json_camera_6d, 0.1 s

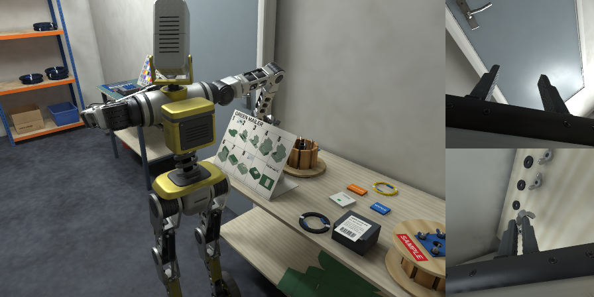R 322 -88 1822, 65 41 65, -16 90 -41, 9. L -218 -345 1597, 44 -42 79, -75 -66 7, 62. Base. Camera 1620, -2 -89 -46
{"right": {"position": [0.322, -0.088, 1.822], "rotation": [0.747, -0.156, -0.647, -0.163, 0.900, -0.405], "gripper": 0.009}, "left": {"position": [-0.218, -0.345, 1.597], "rotation": [-0.494, 0.623, 0.607, -0.748, -0.660, 0.069], "gripper": 0.062}, "base": [0.000, 0.000, 0.000]}

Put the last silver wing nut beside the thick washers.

{"right": {"position": [0.325, -0.088, 1.821], "rotation": [0.711, -0.024, -0.703, -0.274, 0.911, -0.308], "gripper": 0.006}, "left": {"position": [-0.218, -0.345, 1.597], "rotation": [-0.494, 0.623, 0.607, -0.748, -0.660, 0.069], "gripper": 0.062}, "base": [0.000, 0.000, 0.000]}
